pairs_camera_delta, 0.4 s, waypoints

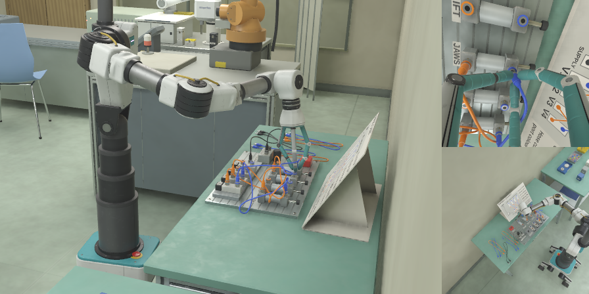R 253 67 1824, 10 96 26, 80 8 -60, 9, tips 0 -10 199, 9 5 199, -11 5 200. Base. Camera 787, 3 -93 -36

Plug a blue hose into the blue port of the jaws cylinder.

position x=-1 y=+0 z=+4 rotation rx=+5.6 ry=-2.4 rz=+6.9 grip=-9 thumb thumb_x=+0 thumb_y=+4 thumb_z=-1 index index_x=-7 index_y=-4 index_z=-2 middle middle_x=+9 middle_y=-4 middle_z=-3 | base forward=+0 left=+0 turn_left=+0.0
